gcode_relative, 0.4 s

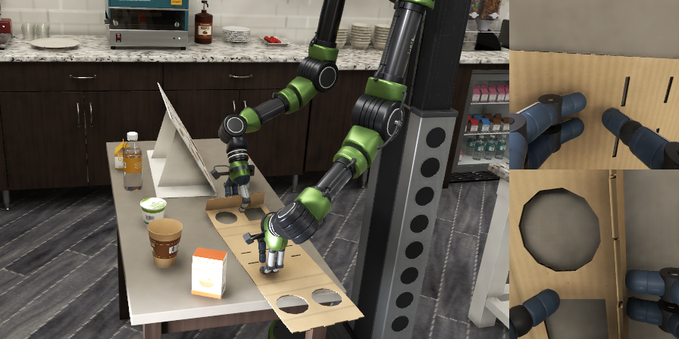R 411 -34 25, 0 2 -100, 11 -99 -2, 46, tips 0 -33 130, 12 29 129, -12 29 129. L 418 277 23, 5 -33 -94, 12 -93 34, 13, tips 0 15 145, 12 -15 147, -12 -15 147. Base. Camera 846 1497 811, -28 -88 -38, -96 27 6

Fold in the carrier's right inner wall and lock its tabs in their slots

T1 G91 G1 X-3.7 Y35.3 Z48.4 A0.0 B0.0 C0.0 S42.5
T1 M100 (index) 0.0 -0.5 0.9
T1 M100 (middle) 0.0 0.6 1.0
T2 G91 G1 X0.0 Y0.0 Z0.0 A0.0 B0.0 C0.0 S37.5
